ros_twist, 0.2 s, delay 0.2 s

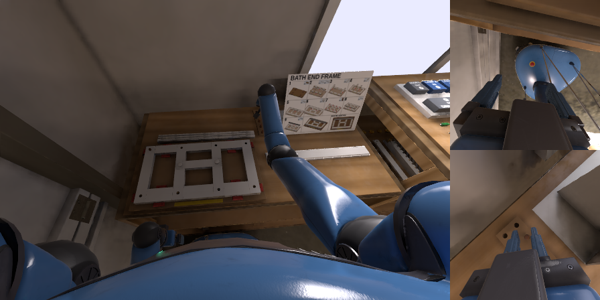R 785 -293 872, 45 -28 -85, -54 -84 0, 26. L 175 220 744, 0 0 -100, 0 -100 0, 94. Base. Head -4 56. Camera 101 -5 1502, 56 -4 -83, -7 -100 0

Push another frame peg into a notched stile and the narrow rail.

right_twist: {linear: {x: -0.003, y: 0.004, z: -0.031}, angular: {x: 0.00, y: 0.00, z: -0.05}}
right_gripper: {position: 0.026}
left_twist: {linear: {x: 0.000, y: 0.000, z: 0.000}, angular: {x: 0.00, y: 0.00, z: 0.00}}
left_gripper: {position: 0.094}
cmd_vel: {linear: {x: 0.000, y: 0.000}, angular: {z: 0.00}}
head: {pan: 0.00, tilt: 0.00}
